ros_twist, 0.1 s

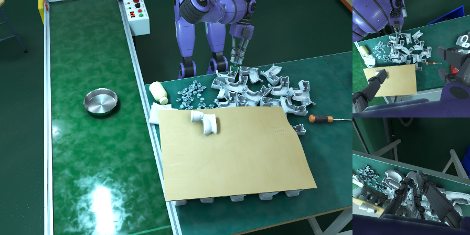R 410 39 68, 44 -24 -87, 12 97 -21, 16. L 558 126 502, 0 0 -100, 0 100 0, 128. Camera 1582 -552 1185, -61 16 -78, 23 97 1

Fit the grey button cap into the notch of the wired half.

right_twist: {linear: {x: -0.005, y: -0.003, z: -0.020}, angular: {x: 0.00, y: 0.00, z: 0.00}}
right_gripper: {position: 0.014}
left_twist: {linear: {x: 0.000, y: 0.000, z: 0.000}, angular: {x: 0.00, y: 0.00, z: 0.00}}
left_gripper: {position: 0.128}
